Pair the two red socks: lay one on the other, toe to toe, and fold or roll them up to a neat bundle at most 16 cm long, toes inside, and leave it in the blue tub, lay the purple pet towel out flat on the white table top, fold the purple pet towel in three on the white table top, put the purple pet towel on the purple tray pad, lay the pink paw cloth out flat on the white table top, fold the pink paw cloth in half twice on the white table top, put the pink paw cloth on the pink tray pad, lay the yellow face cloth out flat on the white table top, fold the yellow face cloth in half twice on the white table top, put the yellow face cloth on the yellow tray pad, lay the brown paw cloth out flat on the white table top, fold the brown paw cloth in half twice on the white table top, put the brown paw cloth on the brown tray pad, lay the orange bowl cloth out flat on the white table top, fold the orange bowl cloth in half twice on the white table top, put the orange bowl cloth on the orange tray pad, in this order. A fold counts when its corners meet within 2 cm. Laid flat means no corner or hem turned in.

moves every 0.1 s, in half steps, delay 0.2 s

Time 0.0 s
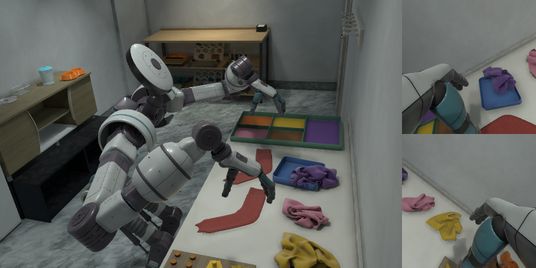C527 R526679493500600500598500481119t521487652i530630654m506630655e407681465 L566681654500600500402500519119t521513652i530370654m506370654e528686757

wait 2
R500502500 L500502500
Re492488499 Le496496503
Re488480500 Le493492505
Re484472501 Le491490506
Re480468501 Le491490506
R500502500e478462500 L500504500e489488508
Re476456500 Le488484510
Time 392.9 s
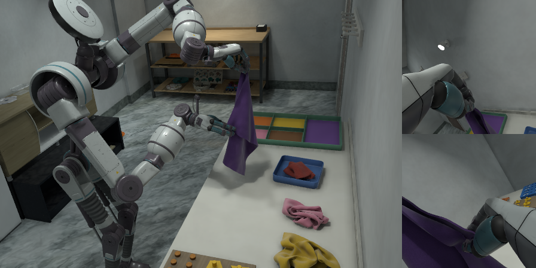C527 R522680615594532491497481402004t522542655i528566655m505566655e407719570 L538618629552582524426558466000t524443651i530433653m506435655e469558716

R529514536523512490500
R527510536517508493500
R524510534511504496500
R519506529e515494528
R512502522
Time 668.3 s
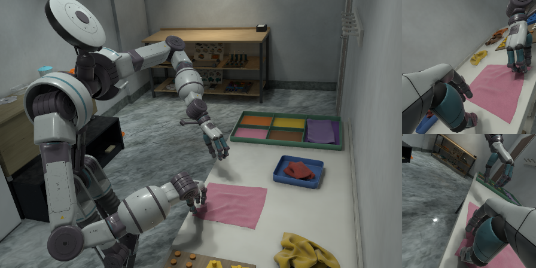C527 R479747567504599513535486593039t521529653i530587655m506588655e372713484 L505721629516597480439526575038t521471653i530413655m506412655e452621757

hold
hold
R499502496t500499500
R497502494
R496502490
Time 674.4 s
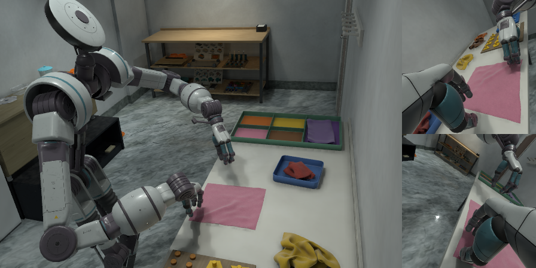C527 R476743560503600509534490594040t522528654i530588655m506588655e371709479 L514723620506599485464517592039t521472653i530412655m506412655e445668750

R514480522496496501500 L551510442509530503500
R517480527496496503500 L550510436508530501500
R519484529494498503500 L547512435508528501500
R522486531 L545512431508528501500
R520486533496498501500 L539514432508528501500
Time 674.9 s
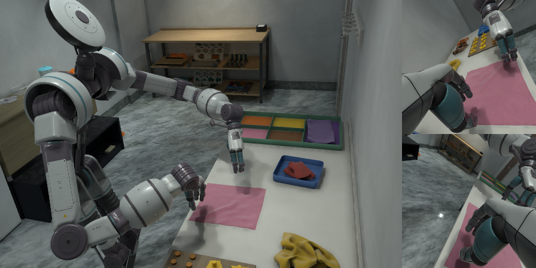C527 R479738566501600505532495595040t522528654i530588655m506588655e380710482 L527726605501600491490509599039t521472653i530412655m506412655e463674728

R518488533496496501500 L533516431508526501500
R519490537496496501500 L529516432508522499500
R523490539496498501500 L524514431508520497500
R523492541496498501500 L522516431506520497500
R523494541496498501500 L519516432506520499500e536494417
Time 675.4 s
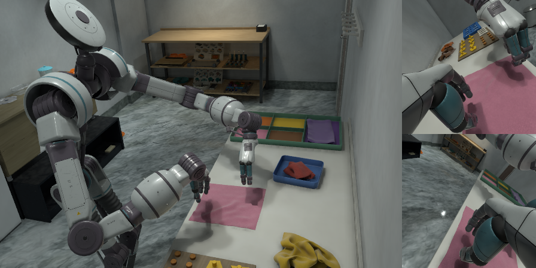C527 R485735575500600501529499596040t522528654i530588655m506588655e391712489 L536730587500600498513502599039t521472653i530412655m506412655e476676703

R519496539496498501500 L514516439506518499500
R516496532498498500500 L510512452504514497500
R512496524500498500500 L507508468502508498500
L503504485502504498500
hold
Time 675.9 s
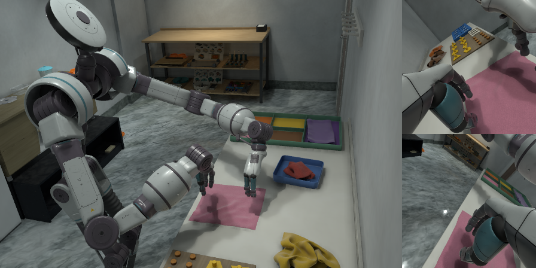C527 R490734584499600498528502596040t522528654i530588655m506588655e401713496 L539734573500600501527499596039t521472653i530412655m506412655e483675685

R498500500500500500500 L500500500500500500500
hold
R500502500 L500502500m500501500
R500510500 L498510498
R500520500t499501500i500499500 L497518496
R498528500 L497528494498500500500i500501500
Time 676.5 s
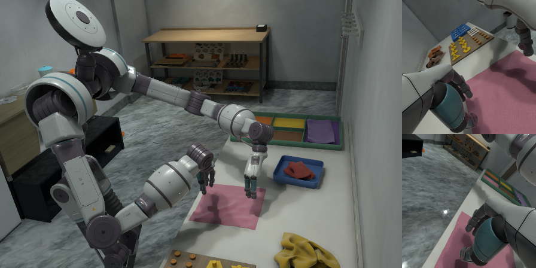C527 R490734584499600498527502596040t522528654i530588655m506588655e401714496 L539734573500600502528498596039t521472653i530412655m506412655e483675684

R498534500t500502500i500498500m500498500 L499534492i501500500
R498540500 L497540492498500500500t501496499i500503499m500502499
R498544500 L497542494t500498500i500501500m500502500
R498540500 L499540496t500496500i500502500
R500536500 L500536498t501492498i500505499m500503499
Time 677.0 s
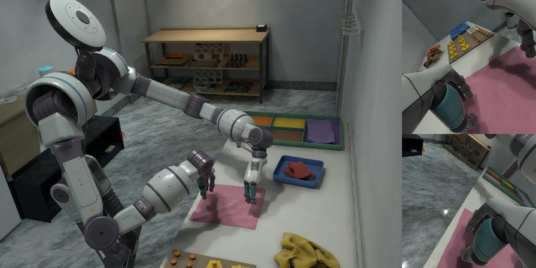C527 R489743584499600498527502596036t521530654i530586655m506586655e397716497 L539743571500600501528500596036t521470653i530414654m506413654e481680682

R500528500 L500530500t500501500i500499500m500499500
R498522500 L500522500i500499500m500499500
Li500497501m500499501
Lt500502501
hold
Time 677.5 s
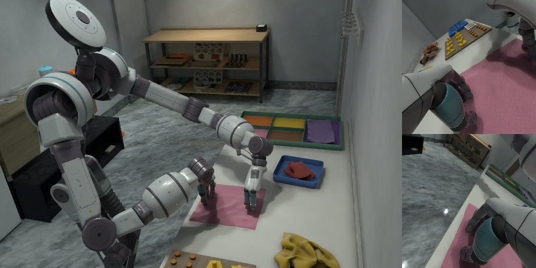C527 R489750584500600499527501596035t522530654i530585654m506586655e395717498 L539750571500600500528500596033t521468653i530415654m506414654e480682680

L500504500
Rt500502500i500498501m500498500 L500504500500500500500t500498500i500500501m500501500
Rt500505499i500498500 Lt500495499i500502500m500502500
Rt501511498i500494499m500496499 Lt501489498i500506499m500504499
Rt501512497i500493498m500496499 Lt501488497i500507498m500504498
Rt501511498i500493499m500496499 Lt501488497i500508498m500504498
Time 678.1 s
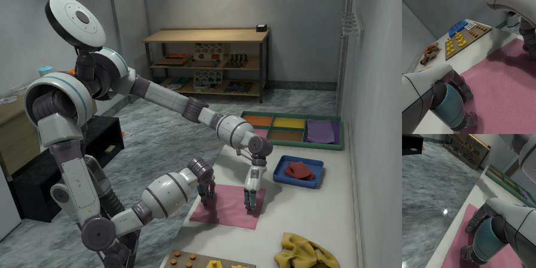C527 R489750584500600499527501596029t522535653i529583654m506584654e395717498 L538750570500600500528500596028t522465652i530417654m506417654e480683680

Lm500503499
Rt500507498i500495499m500497499 Lt501491498i500506499m500504500
Rt500506498i500494498m500496499 Lt501490497i500507498m500505499
Rt500507498m500496499 Lt501486496i500510497m500506499
Rt500504499i500496499 Lt501490497m500505499
